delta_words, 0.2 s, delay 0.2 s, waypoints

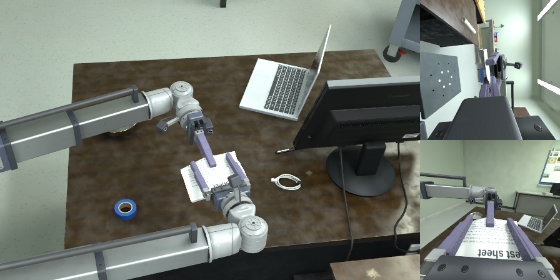R 50 956 898, -35 8 93, 94 1 35, 80. L 50 963 899, 35 11 -93, 4 -99 -11, 2. Camera 1260, 3 70 71, 100 -5 0

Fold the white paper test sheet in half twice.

R down 2 close 10 L up 23 tipnear 5 tipright 2 close 2
